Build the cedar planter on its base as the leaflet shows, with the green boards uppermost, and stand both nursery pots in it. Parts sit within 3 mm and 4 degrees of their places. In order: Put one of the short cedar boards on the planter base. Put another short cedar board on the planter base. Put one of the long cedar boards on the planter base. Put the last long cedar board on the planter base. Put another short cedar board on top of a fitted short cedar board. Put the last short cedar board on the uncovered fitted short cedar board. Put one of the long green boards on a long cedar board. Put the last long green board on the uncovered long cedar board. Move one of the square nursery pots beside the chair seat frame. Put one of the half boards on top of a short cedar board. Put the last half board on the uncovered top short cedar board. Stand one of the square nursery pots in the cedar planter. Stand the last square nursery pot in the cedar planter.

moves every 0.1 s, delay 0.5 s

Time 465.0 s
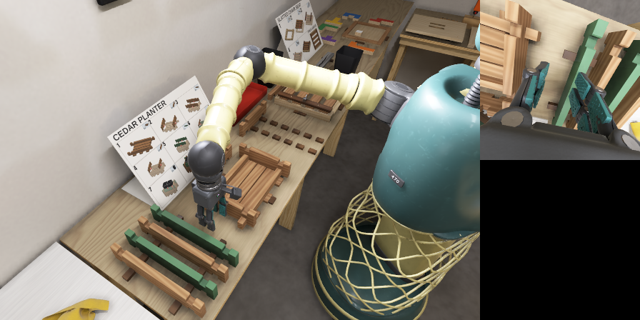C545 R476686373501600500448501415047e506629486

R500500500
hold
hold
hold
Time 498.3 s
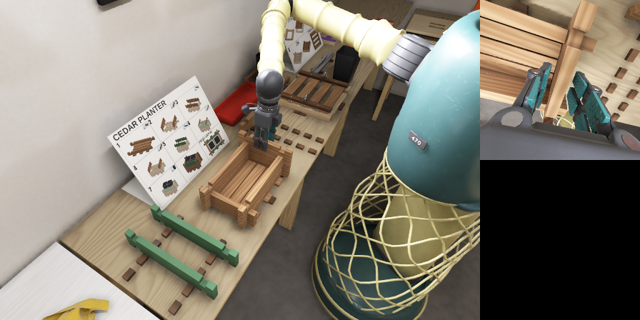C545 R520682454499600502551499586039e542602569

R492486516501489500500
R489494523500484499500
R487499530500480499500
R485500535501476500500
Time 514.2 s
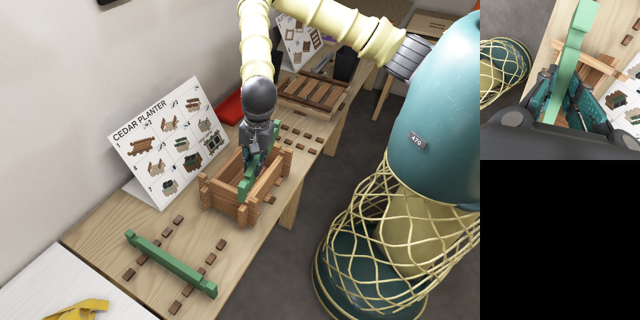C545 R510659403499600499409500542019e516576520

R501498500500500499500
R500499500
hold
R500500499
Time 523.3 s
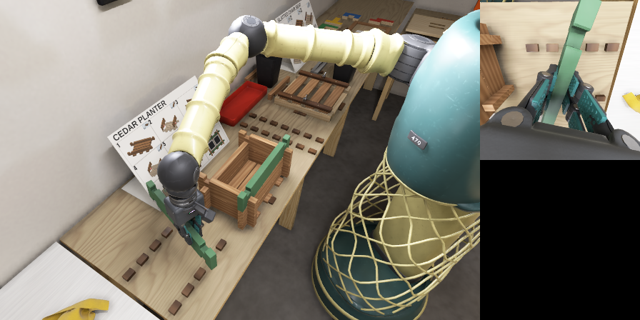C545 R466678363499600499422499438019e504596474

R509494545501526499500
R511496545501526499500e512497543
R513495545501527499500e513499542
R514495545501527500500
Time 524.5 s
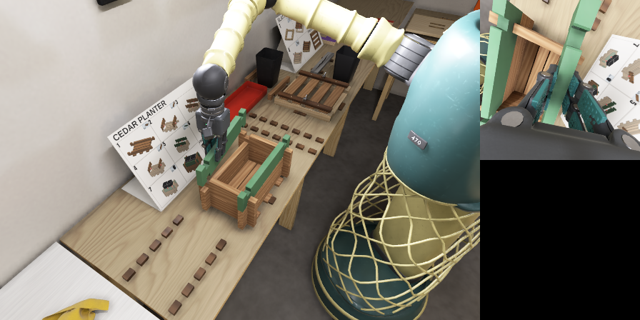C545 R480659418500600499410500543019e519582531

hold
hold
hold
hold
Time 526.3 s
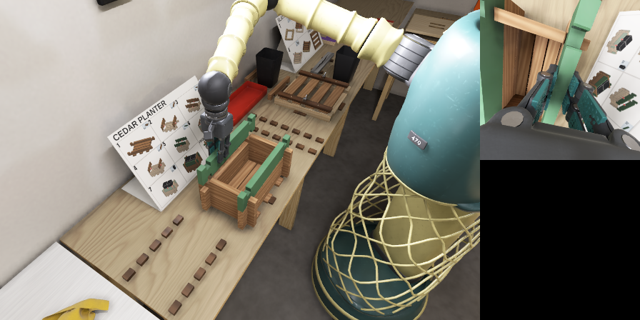C545 R482668424500600500414500552019e520585535

R501504500
R501504500
R500505500
R500505500
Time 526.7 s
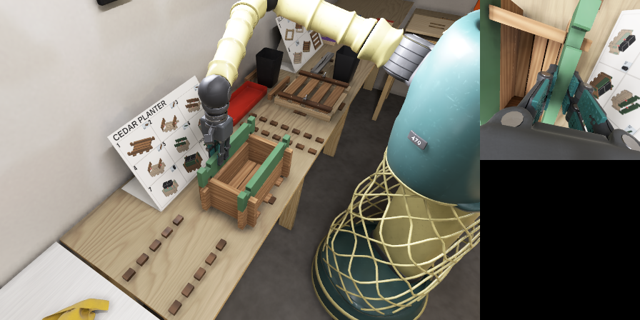C545 R482671423500600500414500552019e520586534

R501505499
R501505499
R501505500
R501505500
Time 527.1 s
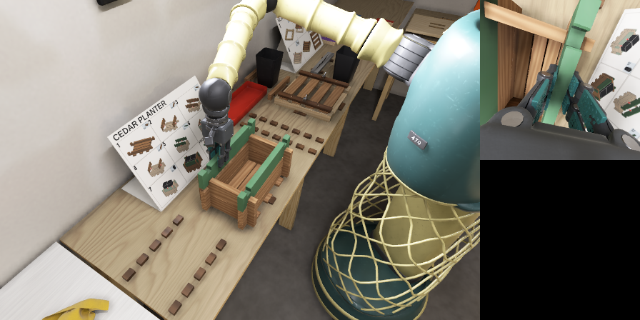C545 R482673424500600500414500552019e519587534

R500504500
hold
hold
R500500499
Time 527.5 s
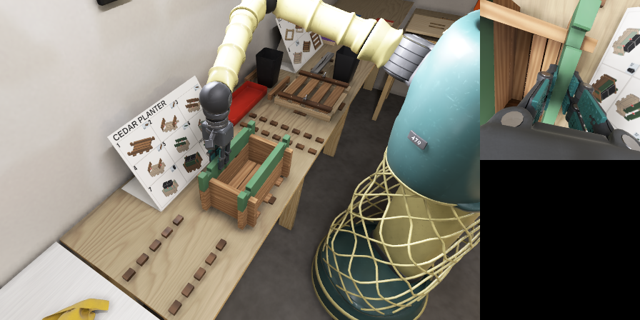C545 R482676424500600500414500552019e519588534

hold
hold
hold
R500500500500500500520
hold
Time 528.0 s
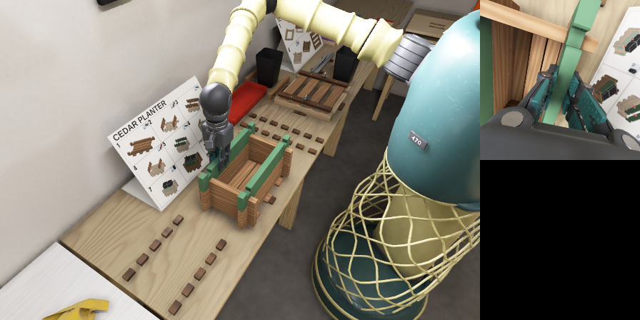C545 R482676424500600500414500552019e519588534

hold
hold
R501496499500500500508
R501485499
R501474499
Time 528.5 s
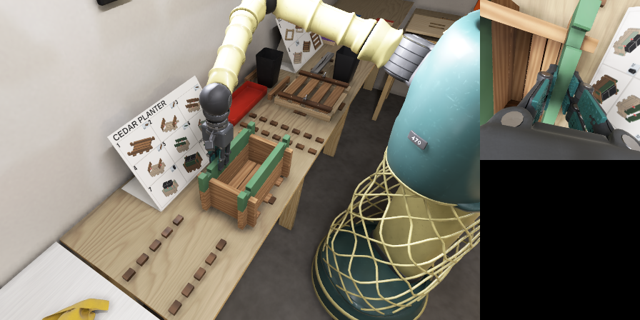C545 R482676424500600500414500552031e519588534

R501471499
R501476498
R500487498
hold
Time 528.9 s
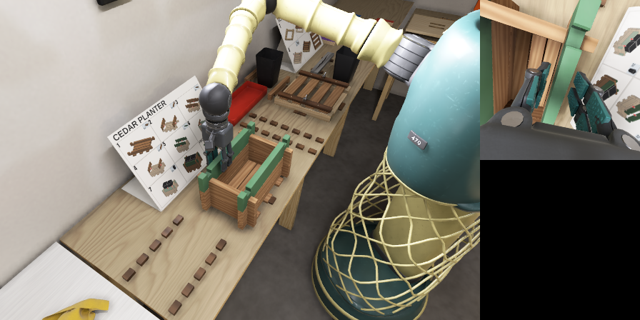C545 R482675424500600500414500552047e519587534

R500500500
hold
B500500499
B500500492
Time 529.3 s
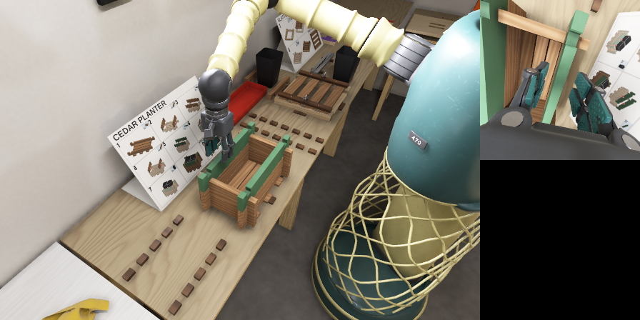C545 R482664423500600500414500552047e521583535

B499500480
R500500502 B499500468
B499500457
R501499501 B499500447
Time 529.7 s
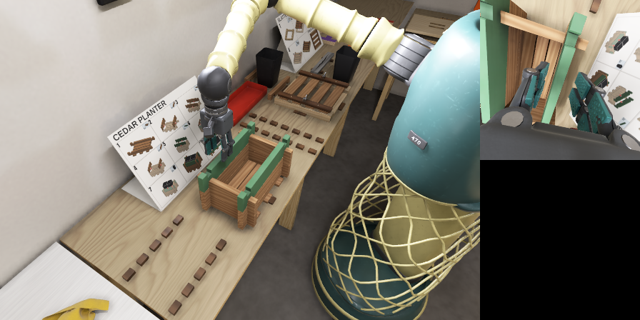C545 R482664423500600500414500552047e521583535

R501499500 B499500439
R501499500500501500500 B498500432
R501500501 B498500427
B498500425
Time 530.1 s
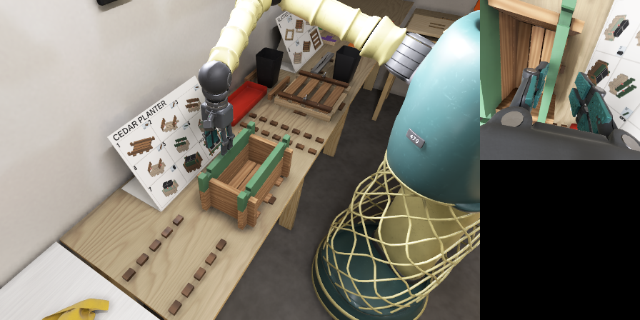C545 R482664434500600500417500557047e527583543

B498500425
B498500426
B498500430
B498500436
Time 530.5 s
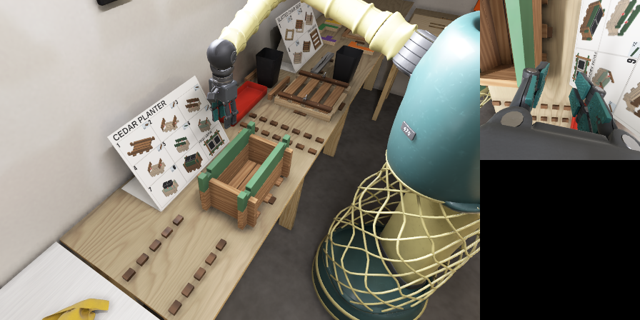C545 R486664469500600500430500571047e550583568

B498500443
R499499498 B499500453
B499500464
R499500498 B499500476
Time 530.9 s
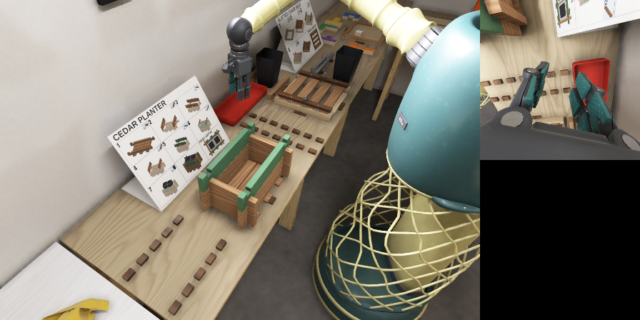C545 R500664510500600500448500585047e585583592

R499500498 B500500488
R499500498
R498500498
hold
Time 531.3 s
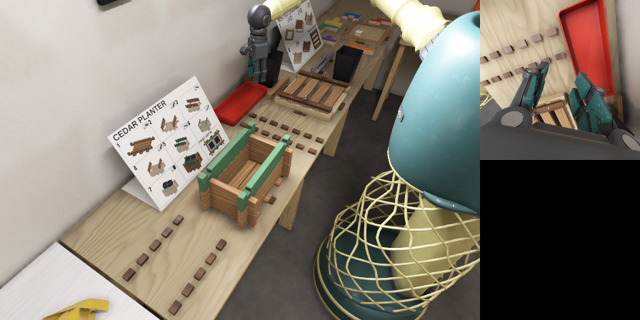C545 R518664541500600500465500594047e619583606

hold
R501499500500499500500
R500500499
hold
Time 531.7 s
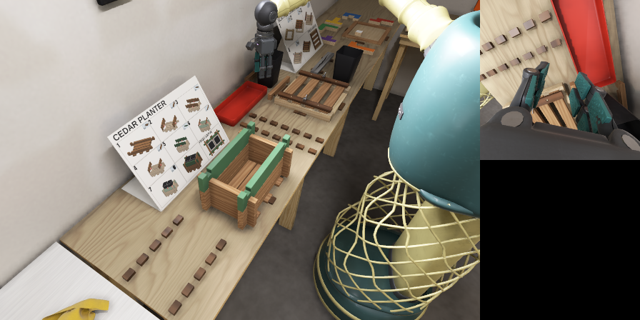C545 R522664546500600500468500595047e623583607

hold
hold
R506498513500495501500
R513497528501489501500
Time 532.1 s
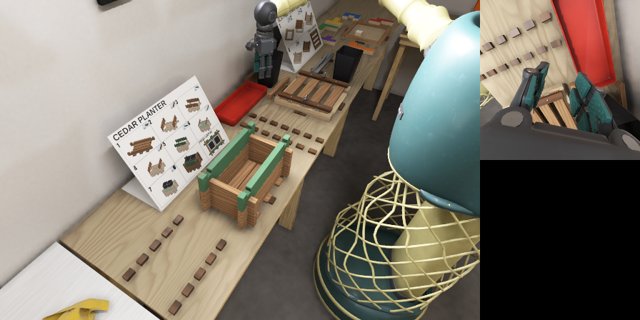C545 R522664545500600500467500594047e623582607

R518496540501486501500
R519495546501484501500
R520495549502483501500
R521495549502483502500
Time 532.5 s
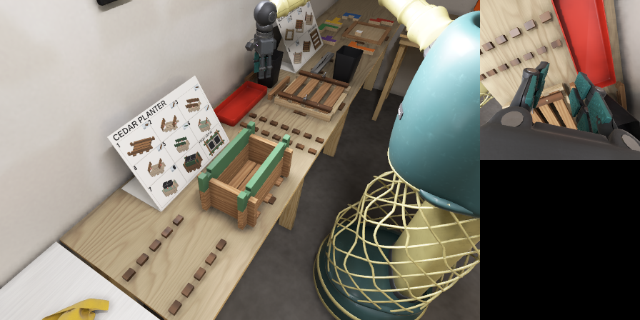C545 R522664545500600500467500594047e622582606

R521495548502482502500e541516512
R521495547503482501500e539516510
R521497547503483500500
R520498546502484500500
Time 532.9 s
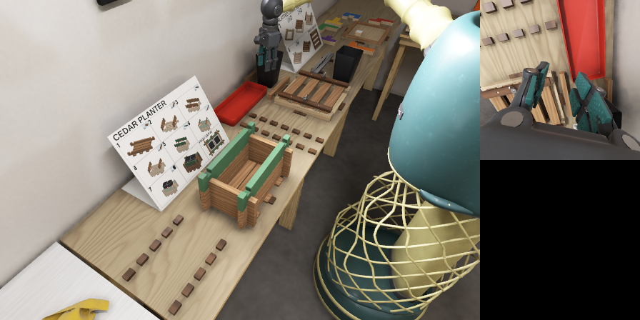C545 R528662561498600501449498586047e636586612

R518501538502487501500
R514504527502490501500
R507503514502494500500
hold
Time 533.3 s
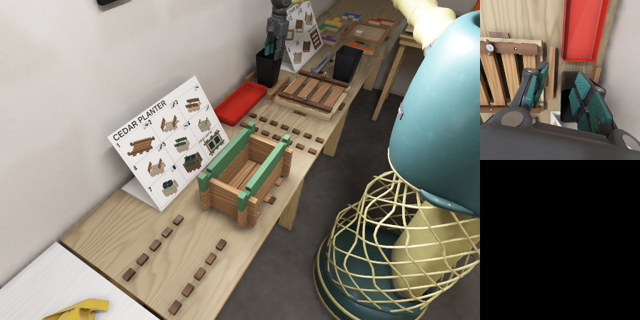C545 R539660586494600503425494566047e659593618

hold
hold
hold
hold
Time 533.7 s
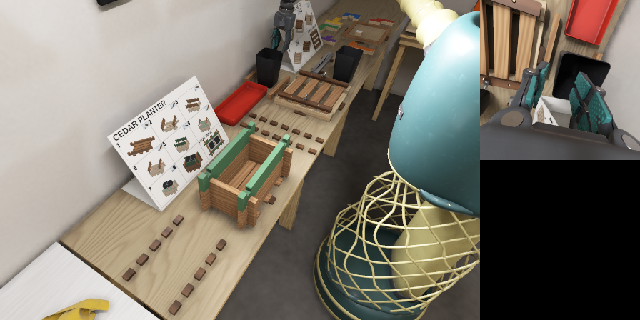C545 R546661601493600503414492551047e669598620

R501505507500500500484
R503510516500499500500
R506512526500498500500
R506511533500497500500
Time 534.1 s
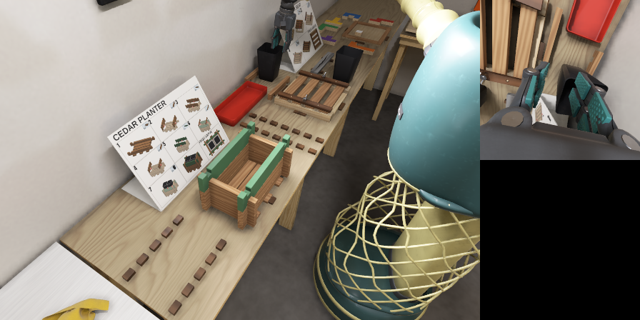C545 R546661601493600504414492550047e668597620

R505510527
R503511515
R502514505501499500500
R501516499
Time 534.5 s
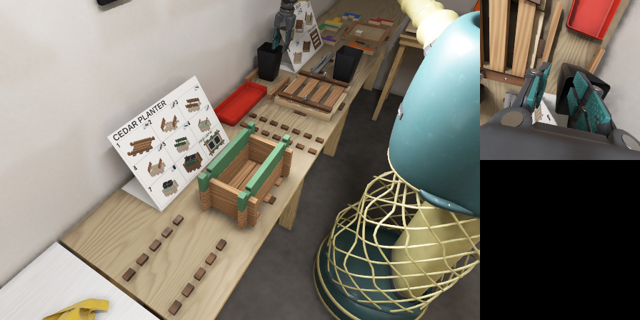C545 R547664606493600504414492550031e671599620

R500510498
hold
R500499499
R500499499500500500469
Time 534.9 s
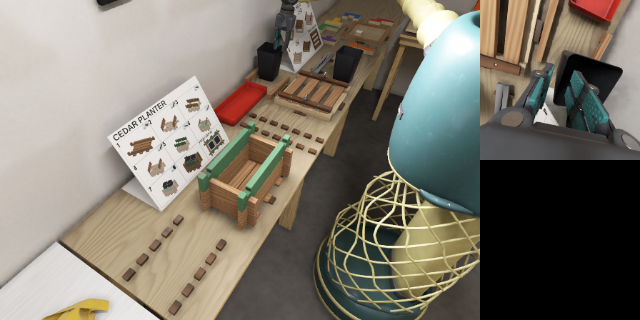C545 R549670617493600504412492548031e672601620

R500499499
hold
hold
hold
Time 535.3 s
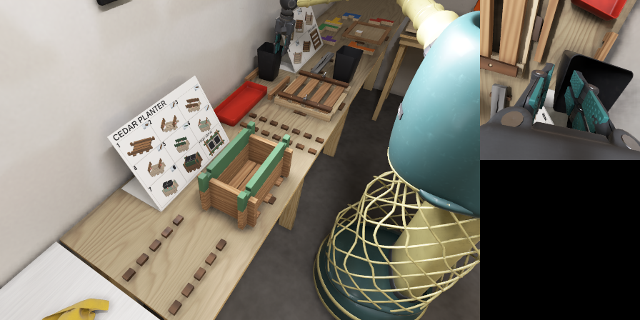C545 R549674616493600504412492547031e672602620

hold
hold
hold
hold
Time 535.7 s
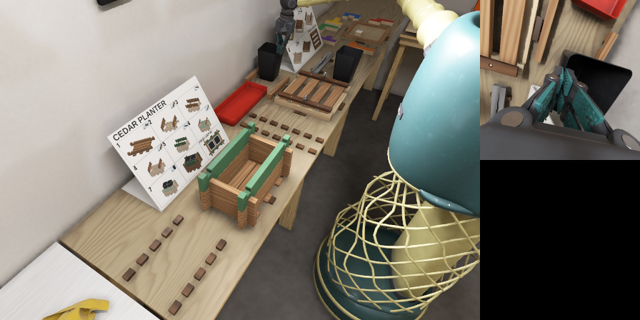C545 R549673616493600504412492547003e672602620

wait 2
R501499499
hold
R500499499
hold
R499496499
R499483499
R499470497
R500467488
R501471477500501500500
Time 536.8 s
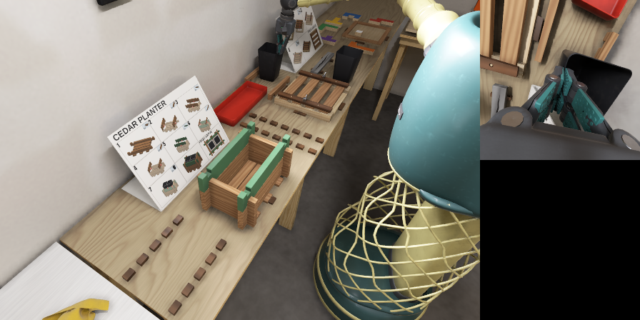C545 R549673616493600504412492547002e672602620

R501478464e499498500
R501483453500501500500e496497500
R502488447
R502490445
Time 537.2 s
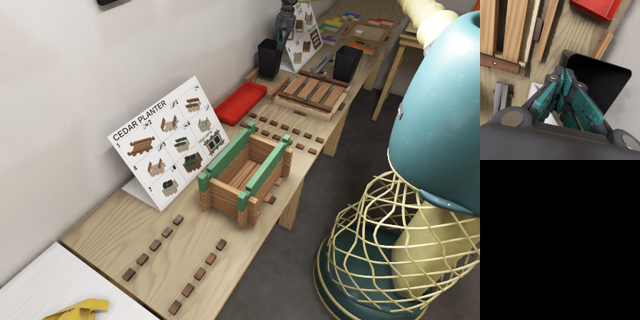C545 R549665616493600504412492547002e673600620

R503493444499501500500
R504496445
R504498445499501500500
R503500444
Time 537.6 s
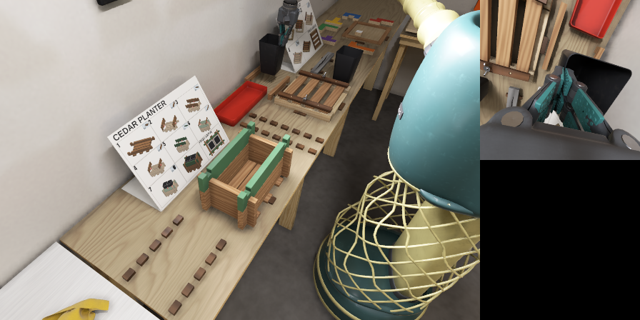C545 R549657602493600505413491548002e672598620

R503502442500501500500
R504504442e472488494
R505505444499501500500e469489492
R505507447e471488493
